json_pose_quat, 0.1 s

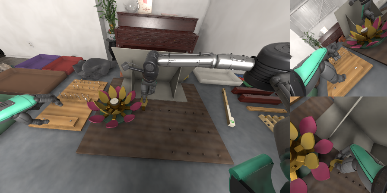R 507 -149 53, -39 14 -91, 86 -30 -42, 0, tips 15 39 124, 24 54 125, 6 55 125, -10 40 66, -21 39 59. L 491 239 96, 33 -26 -91, -71 57 -42, 58, tips 15 -10 124, 24 -84 125, 6 -83 126, -10 -41 66, -21 -39 60. Base. Camera 172 -27 430, 67 -25 -70, -29 -95 6
{"right": {"position": [0.507, -0.149, 0.053], "rotation": [0.176, -0.798, -0.563, 0.122], "gripper": 0.000, "thumb": [0.015, 0.039, 0.124], "index": [0.024, 0.054, 0.125], "middle": [0.006, 0.055, 0.125], "ring": [-0.010, 0.040, 0.066], "little": [-0.021, 0.039, 0.059]}, "left": {"position": [0.491, 0.239, 0.096], "rotation": [0.094, -0.423, 0.880, -0.194], "gripper": 0.058, "thumb": [0.015, -0.010, 0.124], "index": [0.024, -0.084, 0.125], "middle": [0.006, -0.083, 0.126], "ring": [-0.010, -0.041, 0.066], "little": [-0.021, -0.039, 0.060]}, "base": [0.000, 0.000, 0.000]}

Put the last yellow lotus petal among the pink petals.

{"right": {"position": [0.507, -0.148, 0.053], "thumb": [0.020, 0.075, 0.105], "index": [0.019, 0.036, 0.117], "middle": [0.005, 0.039, 0.117], "ring": [-0.010, 0.040, 0.063], "little": [-0.020, 0.039, 0.056]}, "left": {"gripper": 0.059, "thumb": [0.016, -0.010, 0.124], "index": [0.024, -0.085, 0.125], "middle": [0.006, -0.084, 0.126], "little": [-0.022, -0.040, 0.059]}}
